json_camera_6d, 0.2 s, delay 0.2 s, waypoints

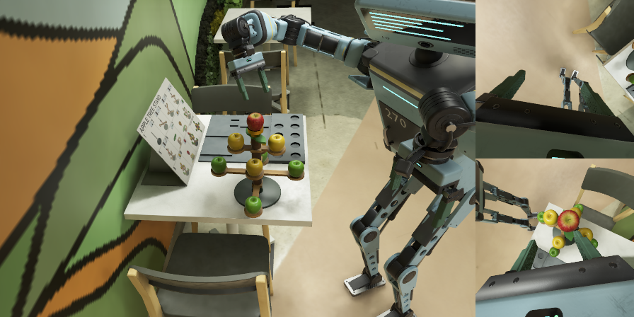R 60 -218 1287, 32 93 20, -83 38 -40, 72. L 361 87 789, 5 79 62, -39 -55 74, 110. Base. Camera 1749, -5 -79 -61
{"right": {"position": [0.060, -0.218, 1.287], "rotation": [0.447, 0.038, -0.894, -0.835, 0.377, -0.402], "gripper": 0.072}, "left": {"position": [0.361, 0.087, 0.789], "rotation": [-0.918, 0.282, -0.279, -0.393, -0.551, 0.736], "gripper": 0.110}, "base": [0.000, 0.000, 0.000]}

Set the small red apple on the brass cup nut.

{"right": {"position": [0.111, -0.285, 1.338], "rotation": [0.447, 0.032, -0.894, -0.833, 0.379, -0.403], "gripper": 0.090}, "left": {"position": [0.362, 0.086, 0.789], "rotation": [-0.918, 0.280, -0.279, -0.392, -0.550, 0.738], "gripper": 0.110}, "base": [0.000, 0.001, 0.000]}
